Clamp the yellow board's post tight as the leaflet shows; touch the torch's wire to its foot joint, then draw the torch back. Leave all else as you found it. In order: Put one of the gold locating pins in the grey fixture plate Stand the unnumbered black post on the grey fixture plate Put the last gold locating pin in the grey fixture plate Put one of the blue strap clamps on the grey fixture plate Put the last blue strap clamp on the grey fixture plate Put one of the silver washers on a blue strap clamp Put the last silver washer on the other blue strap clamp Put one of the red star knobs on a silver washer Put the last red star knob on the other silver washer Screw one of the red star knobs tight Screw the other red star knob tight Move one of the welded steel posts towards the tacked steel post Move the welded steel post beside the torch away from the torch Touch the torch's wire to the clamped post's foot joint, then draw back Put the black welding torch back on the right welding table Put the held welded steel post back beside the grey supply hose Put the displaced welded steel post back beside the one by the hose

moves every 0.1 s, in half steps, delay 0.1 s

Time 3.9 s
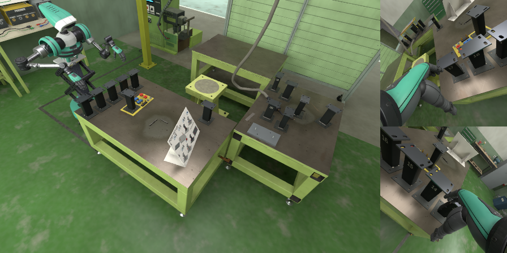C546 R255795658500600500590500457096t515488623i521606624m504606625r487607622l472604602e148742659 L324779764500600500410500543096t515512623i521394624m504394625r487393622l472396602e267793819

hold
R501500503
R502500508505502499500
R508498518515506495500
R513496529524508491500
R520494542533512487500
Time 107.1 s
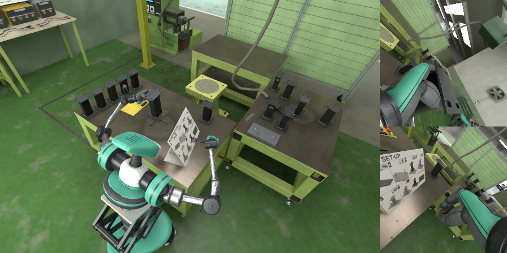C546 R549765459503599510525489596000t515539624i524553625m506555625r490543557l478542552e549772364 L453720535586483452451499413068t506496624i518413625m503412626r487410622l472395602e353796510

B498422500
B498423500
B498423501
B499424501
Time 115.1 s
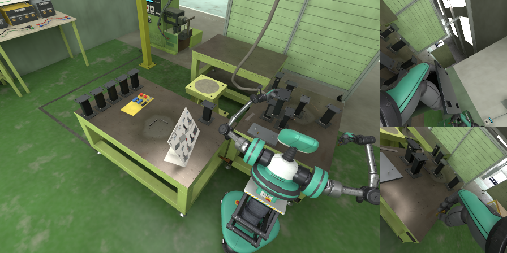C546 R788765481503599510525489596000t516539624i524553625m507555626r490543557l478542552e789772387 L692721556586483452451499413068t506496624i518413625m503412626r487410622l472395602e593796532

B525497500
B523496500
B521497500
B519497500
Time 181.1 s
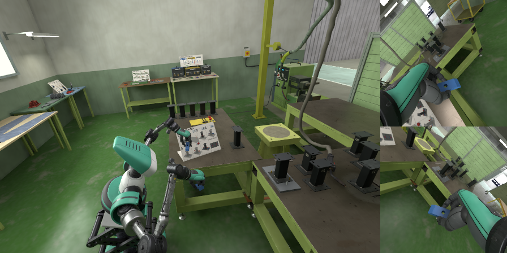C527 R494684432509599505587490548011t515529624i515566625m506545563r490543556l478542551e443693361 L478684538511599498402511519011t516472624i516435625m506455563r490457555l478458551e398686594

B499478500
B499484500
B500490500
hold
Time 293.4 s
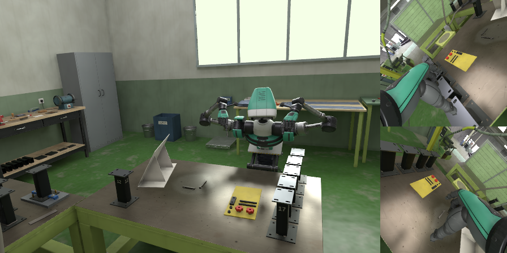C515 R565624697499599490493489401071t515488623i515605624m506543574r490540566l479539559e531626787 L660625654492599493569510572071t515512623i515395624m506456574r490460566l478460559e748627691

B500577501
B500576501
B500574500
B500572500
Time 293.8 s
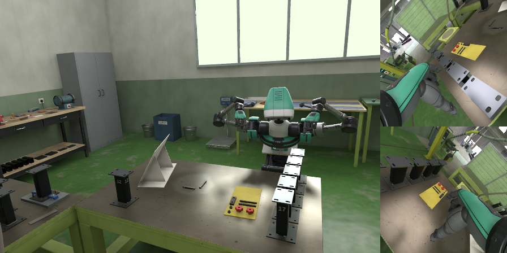C515 R597624682499599490494489401071t515488623i515605624m506543574r490540566l479539559e566626771 L692625640492599493569510572071t515512623i515395624m506456574r490460566l478460559e784627676

B500569500
B499567501
B499563501
B500560500
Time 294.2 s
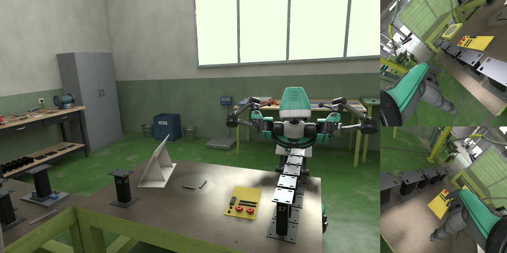C515 R622624671499599490494490401071t515488623i515605624m506543574r490540566l479539559e591626760 L717625629492599493569510572071t515512623i515395624m506456574r490460566l478460559e809627666

B501556500
B500552500
B500547501
B500543500
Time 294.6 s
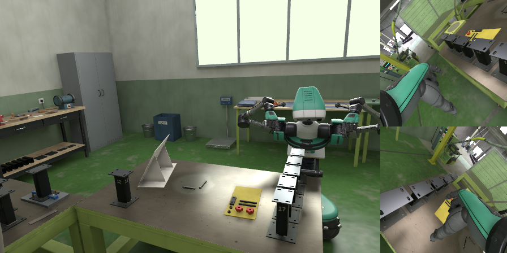C515 R640624663499599490494490401071t515488623i515605624m506543574r490540566l479539559e606626753 L735625620492599493569510572071t515512623i515395624m506456574r490460566l478460559e824627659

B500538500
B500534500
B500528501
B500523500
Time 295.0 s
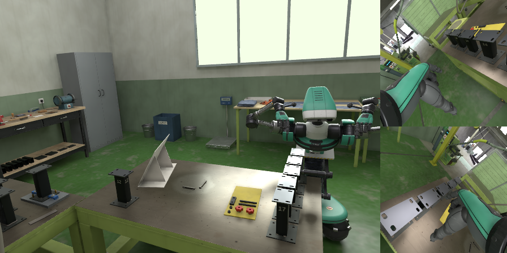C515 R655624657499599490494490401071t515488623i515605624m506543574r490540566l479539559e621626747 L750625614492599493569510572071t515512623i515395624m506456574r490460566l478460559e839627652

B500517500
B500513500
hold
B500504499
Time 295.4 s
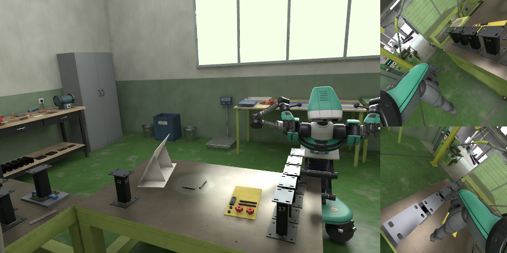C515 R662624654499599490494490401071t515488623i515605624m506543574r490540566l479539559e628626744 L757625611492599493569510572071t515512623i515395624m506456574r490460566l478460559e846627649

B500504494
B500509487
B500514479
B500521472
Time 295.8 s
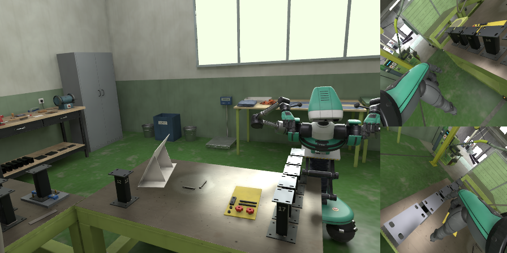C515 R662624655499599489492489401071t515488623i515605624m506543574r490540566l479539559e630626745 L756625611492599493570510571071t515512623i515395624m506456574r490460566l478460559e846627647

B501526464
B501530458
B502534451
B502539445
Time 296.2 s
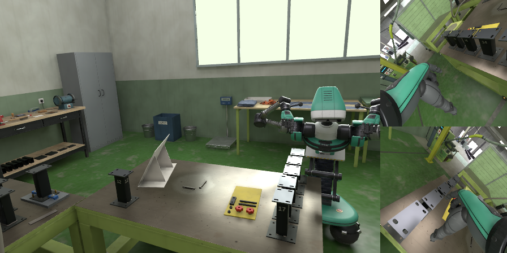C515 R662624660498599490483489402071t515488623i515605624m506543574r490540566l479539559e638626753 L752625607492599494576510564071t515512623i515395624m506456574r490460566l478460559e845627635

B503544439
B503548433
B503551428
B503554424
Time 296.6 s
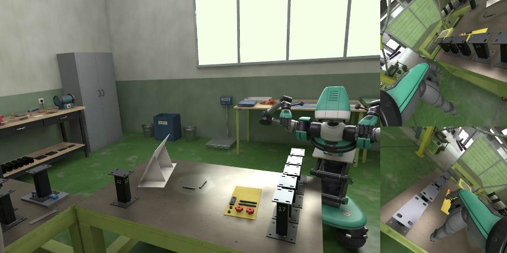C515 R663624670496599490467489406071t515488623i515605624m506543574r490540566l479539559e655626766 L743625603491599495586510551071t515512623i515395624m506456574r490460566l478460559e839627615

B504557420
B505560416
B505562413
B505563411
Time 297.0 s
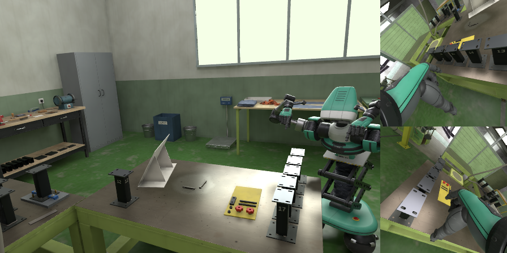C515 R668624684494599491445489417071t515488623i515605624m506543574r490540566l479539559e688626780 L729625599490599498596510528071t515512623i515395624m506456574r490460566l478460559e822627584

B505564410
B505565409
B505566408
B506565408
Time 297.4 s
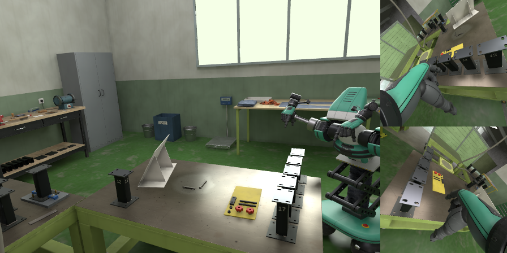C515 R676624696492599493426489434071t515488623i515605624m506543574r490540566l479539559e720626784 L714625599490599500599510503071t515512623i515395624m506456574r490460566l478460559e800627561

B506565409
B505564411
B505562413
B505560416
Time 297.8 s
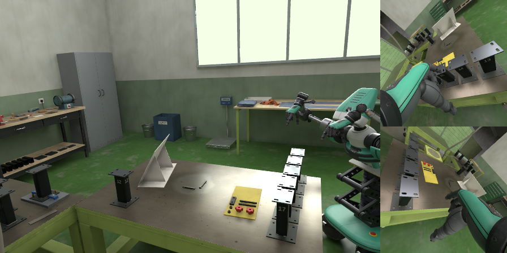C515 R685624705491599495413489452071t515488623i515605624m506543574r490540566l479539559e743626782 L701625602490599502598510481071t515512623i515395624m506456574r490460566l478460559e780627547

B505558418
B504555422
B504553426
B503550432
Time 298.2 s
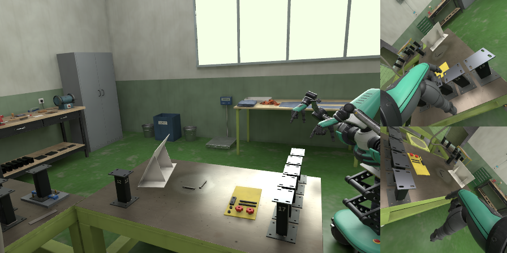C515 R700624715489599497404488476072t515488623i515605624m506543574r490540566l479539559e776626771 L689623611490599504589511456071t515512623i515395624m506456574r490460566l478460559e748627535

B502546438
B502541443
B502535448
B501530455
